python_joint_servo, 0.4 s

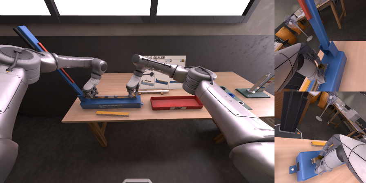R joints 83 25 -67 67 121 -88 -84, 636 25 91, 1 1 -100, -78 62 0, 3, tips 18 38 122, 18 66 123, 7 48 68, -11 47 60. L joints 94 50 -109 64 -72 104 -12, 624 323 91, 0 0 -100, 79 -61 0, 4, tips 17 -36 122, 20 -65 123, 7 -48 67, -11 -47 60. Torso joints 702. Base. Head 0 40. Camera 143 2 550, 76 0 -65, 0 -100 0
right.servo_j([1.455, 0.442, -1.178, 1.174, 2.119, -1.532, -1.471])
right.gripper.move(0.003)
right.move_thumb(0.018, 0.038, 0.122)
right.move_index(0.018, 0.066, 0.123)
right.move_middle(0.007, 0.048, 0.068)
right.move_ring(-0.011, 0.047, 0.060)
left.servo_j([1.635, 0.874, -1.901, 1.125, -1.255, 1.820, -0.215])
left.gripper.move(0.004)
left.move_thumb(0.017, -0.036, 0.122)
left.move_index(0.020, -0.065, 0.123)
left.move_middle(0.007, -0.048, 0.067)
left.move_ring(-0.011, -0.047, 0.060)
torso.move(0.702)
base.move(0.000, 0.000, 0.000)
head.move(-0.001, 0.698)

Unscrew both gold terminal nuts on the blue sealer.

right.servo_j([1.486, 0.354, -1.190, 1.038, 2.116, -1.691, -1.689])
right.gripper.move(0.000)
right.move_thumb(0.018, 0.051, 0.117)
right.move_index(0.021, 0.051, 0.116)
right.move_ring(-0.011, 0.046, 0.061)
left.servo_j([1.598, 0.866, -1.886, 1.044, -1.163, 1.849, -0.082])
left.gripper.move(0.000)
left.move_thumb(0.018, -0.050, 0.117)
left.move_index(0.021, -0.051, 0.116)
left.move_middle(0.007, -0.048, 0.068)
left.move_ring(-0.011, -0.046, 0.060)
torso.move(0.705)
